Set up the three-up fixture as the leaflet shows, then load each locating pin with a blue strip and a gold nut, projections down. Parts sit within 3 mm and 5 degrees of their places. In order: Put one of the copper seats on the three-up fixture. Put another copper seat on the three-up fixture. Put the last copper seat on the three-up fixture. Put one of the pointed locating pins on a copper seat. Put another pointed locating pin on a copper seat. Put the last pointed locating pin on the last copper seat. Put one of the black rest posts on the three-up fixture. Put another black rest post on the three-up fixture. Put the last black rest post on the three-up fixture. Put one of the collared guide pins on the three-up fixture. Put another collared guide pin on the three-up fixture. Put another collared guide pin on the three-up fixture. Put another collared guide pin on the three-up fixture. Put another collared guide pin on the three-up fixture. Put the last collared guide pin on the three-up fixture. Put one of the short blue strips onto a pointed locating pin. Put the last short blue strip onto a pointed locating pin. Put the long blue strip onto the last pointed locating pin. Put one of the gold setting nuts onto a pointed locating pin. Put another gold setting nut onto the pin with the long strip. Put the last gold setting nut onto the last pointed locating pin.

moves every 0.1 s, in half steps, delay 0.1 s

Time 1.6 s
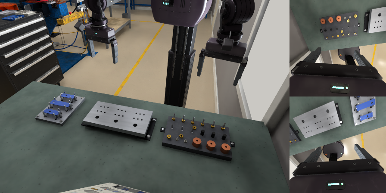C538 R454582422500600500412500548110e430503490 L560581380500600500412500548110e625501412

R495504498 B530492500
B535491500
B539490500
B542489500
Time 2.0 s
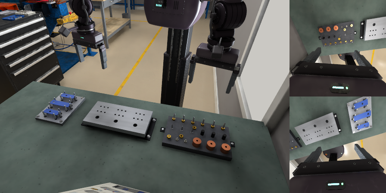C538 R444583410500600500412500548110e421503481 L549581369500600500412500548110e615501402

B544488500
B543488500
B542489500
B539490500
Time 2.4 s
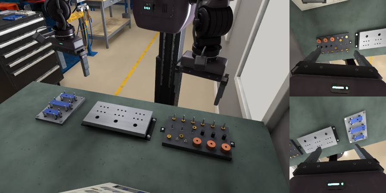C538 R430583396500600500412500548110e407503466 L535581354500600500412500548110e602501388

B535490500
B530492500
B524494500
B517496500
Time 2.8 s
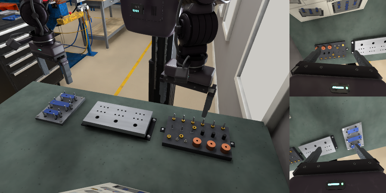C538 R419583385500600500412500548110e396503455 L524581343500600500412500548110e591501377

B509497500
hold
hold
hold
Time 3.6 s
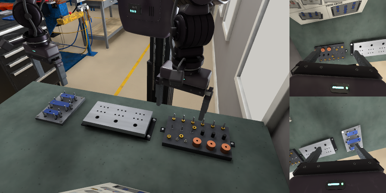C538 R417583382500600500412500548110e392503451 L522581341500600500412500548110e587501373

hold
hold
hold
R499500503500500500460 L501500502500502500460
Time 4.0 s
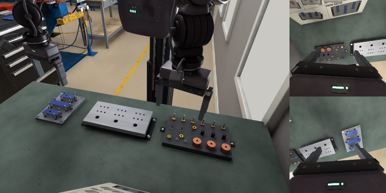C538 R417583383500600500412500548110e392503451 L522581341500600500412500548110e587501373

R498502505500500500460e504492498 L501502502500504500460e493492499
R498502510500498500460 L503504505500506500460
R497500513e500488504 L507504510500508500500e499492503
R496502515500498500500 L510508511500512500500
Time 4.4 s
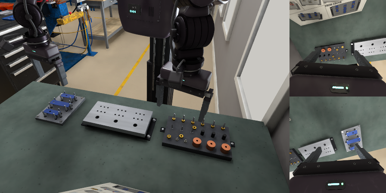C538 R417583383500600500412500547106e392502452 L523582341500600500414500551108e588500373

R496502518500496500460e499490507 L512510510500514500460e502492504
R492506520500496500460 L516514510500518500460
R491508522500494500464e496492513 L516514510498522501472e507498505
R490508525500494500500e496484515 L518518513500522500500
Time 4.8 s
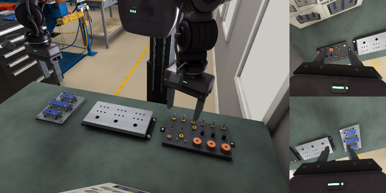C538 R415584387500600501411499545049e391499454 L526585343500600500421500562070e590499375

R490508530500494500500e496482518 L521520514500524500500
R491508531500494500500 L523522515500528500500
R489510532500494500500 L524524517500528500500
R487510531500492500500 L524524517500530500500
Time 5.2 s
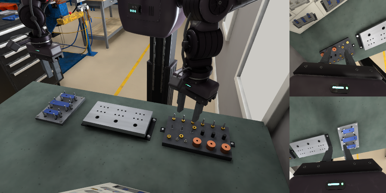C538 R413587393500600501408499540034e390496459 L531590345500600501435499576044e594501377

R486510534500492500500 L526524516498532501500
R487510536500492500500 L529526517500532500500
R487510536500492500500 L530526519499532498500
R487510536500492500500 L529526517499532498500
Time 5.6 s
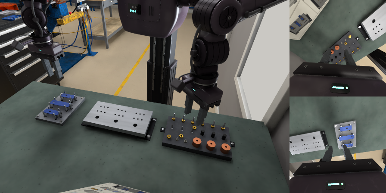C538 R410589400500600500406500534034e386498466 L537596348500600501456499590044e599505380

R485512537500492500500 L526528516500532500500
R487512536500492500500e491504527 L523530515500532500500e516526510
R488512535500492500500 L521534514500532500500
R488512533500492500500 L519534511500532500500e509526504
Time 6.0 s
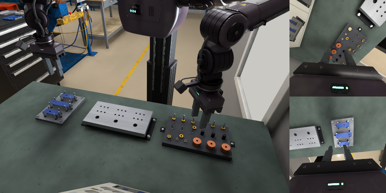C538 R407592408500600500404500528034e384500473 L542603351500600500480500598044e604510383

R488512533500492500500 L515534508498530501500
R488512533500494500500 L513534509498528501500
R489512532500494500500 L511532508500526500500e499514498
R490510530500494500500 L507530505500524500500
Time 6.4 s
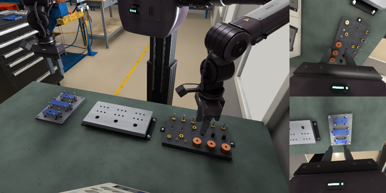C538 R405595415500600500403500523034e382501480 L546611353500600500503500600044e607515385

R491508527500494500500 L505530506500522500500e497514495
R490506525500494500500 L503528505500518500500
R492506524500494500500 L502526504500516500500
R495506521500496500500 L499520503498514501500
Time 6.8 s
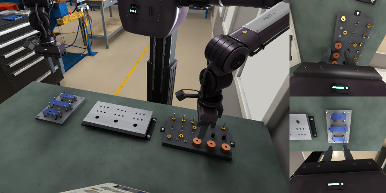C538 R403597420500600500402500518034e381504486 L547618354500600501519499598044e607518384

R496504518500496500500 L502516504498510501500e496510496
R495504516e500500509 L502514504500508500500
R496502513500498500500 L501510502
R497502508 L499508503500502500500
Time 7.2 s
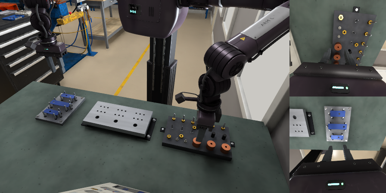C538 R402598423500600500401500516034e380505490 L547622354500600500526500596044e606520384

hold
hold
L501498502
R500498504
hold
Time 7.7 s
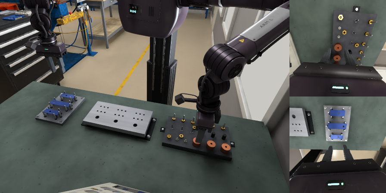C538 R401598424500600500401500515034e380505490 L547623354500600500527500596044e605519383

hold
hold
hold
R502498504 L500498504
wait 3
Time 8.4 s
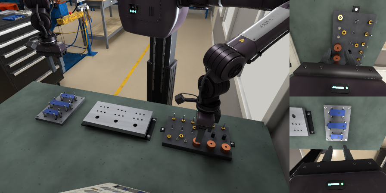C538 R401598424500600500401500515034e380505491 L547623354500600500527500596044e606520383

L501502502
L501506502
L501510502
L502514504e496510493
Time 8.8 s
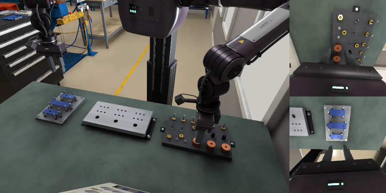C538 R401598424500600500401500515034e380505491 L546624354500600500527500596044e605520383

L500520504
L501524502
L501526502
L502526504
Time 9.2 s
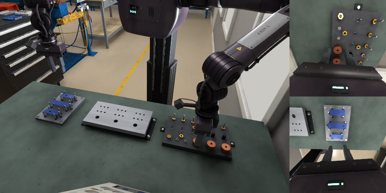C538 R401598424500600500401500515034e380505491 L547629354500600501527499596044e604521382

L501522502
L501518502
L501512502498500501500
L501506502
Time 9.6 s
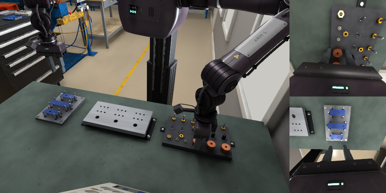C538 R401598424500600500401500515034e380505491 L547634354500600500527500596044e603523381

hold
L501500502
hold
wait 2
L500496500499500498460
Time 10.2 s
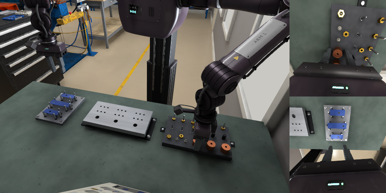C538 R401598424500600500401500515034e380505491 L547635354500600500527500596044e603523381

L500496500499500498460
L499498503500500500460
hold
hold
hold
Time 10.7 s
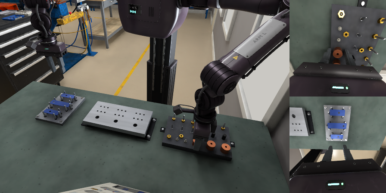C538 R401598424500600500401500515034e380505491 L547634354500600500527500596044e602523380

L501498502500500500460
L501500502500500500470
hold
hold
hold
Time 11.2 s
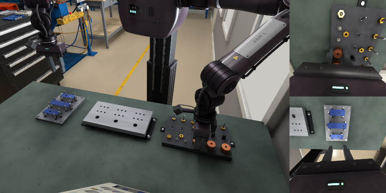C538 R401598424500600500401500515034e380505491 L547634354500600500527500596029e602523380

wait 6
L500494500
L500490500
L501486502
L500484504
L500482504
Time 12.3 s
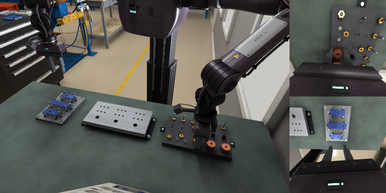C538 R401598424500600500401500515034e380505491 L547633354500600500527500596029e603523381

L502482504
L501482502
L501480502
L499478503
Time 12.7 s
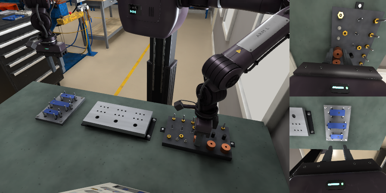C538 R401598424500600500401500515034e380505491 L547629354500600500527500596029e604522382

L497474504
L496468504
L491464504
L484468508
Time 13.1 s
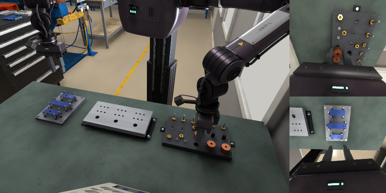C538 R401598424500600500401500515034e380505491 L546624354500600500527500596029e606521383

L476472510
L466480513
L456488515
L449494519
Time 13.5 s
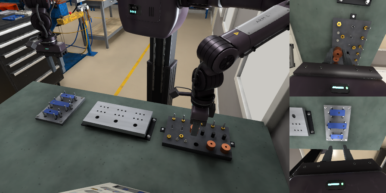C538 R401598424500600500401500515034e380505491 L541618356500600500527500596029e604520382

L443498520
L435498522
L427498523
L419500525
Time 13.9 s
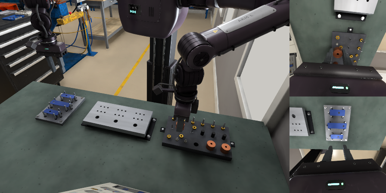C538 R401598424500600500401500515034e380505491 L528618360500600500527500596029e594519374

L412500526
L412500531
L414498530e413500470
L416496529
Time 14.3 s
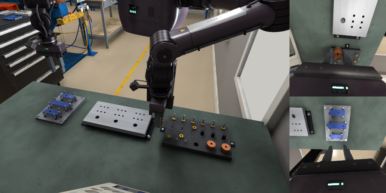C538 R401598424500600500401500515034e380505491 L509618366501600500527500596029e576520365

L418496528
L418500528
L413498528e405504494
R501498502 L414498530
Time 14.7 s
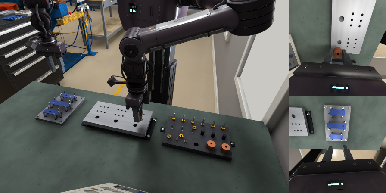C538 R401598424500600500401500515034e380505491 L490618372501600500527500596029e557521361

L416496529
L420496529
L428498525
L432496521e427494519
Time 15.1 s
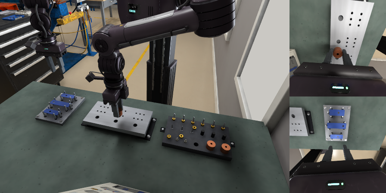C538 R401598424500600500401500515034e380505491 L470618379501600500527500596029e537523363

L437496518e428478523
L445496516
L453498517
L462502514
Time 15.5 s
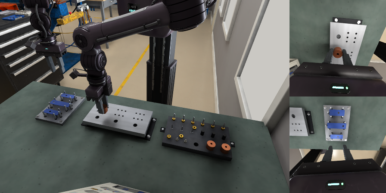C538 R401598424500600500401500515034e380504491 L456618383501600500527500596029e522521368

L471506510
L481512507
L489516505
L496514502
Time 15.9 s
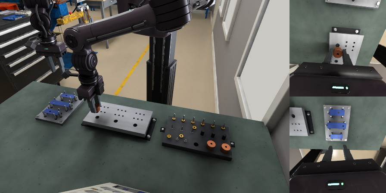C538 R401598424500600500401500515034e380505491 L448620385501600500527500596029e515523371

L501508502
L503504501
hold
hold
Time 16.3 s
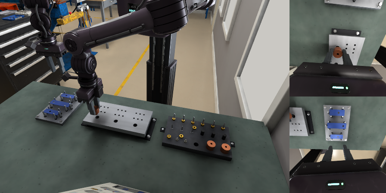C538 R401598424500600500401500515034e380505491 L447623386500600500527500596029e514524372

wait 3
L505496502
L507496501
hold
L503498501
